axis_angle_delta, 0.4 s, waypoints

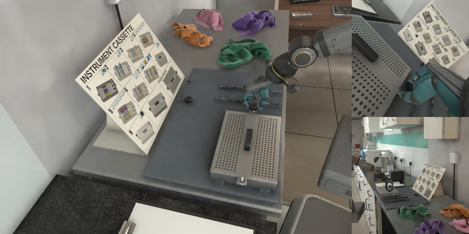R 412 135 69, 0 0 -100, 96 29 0, 13, tips 14 21 104, 13 55 105, 5 38 53. Base. Camera 189 779 642, 48 -57 -67, -82 -56 -11

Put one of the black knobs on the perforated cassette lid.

position: 0.0 0.0 -0.2; rotation: -0.98 0.19 -0.04 0.5; gripper: 0.0; thumb: 0.0 0.9 -0.2; index: 0.1 -0.8 -0.2; middle: 0.0 0.0 0.0
base: 0.0 0.0 0.0
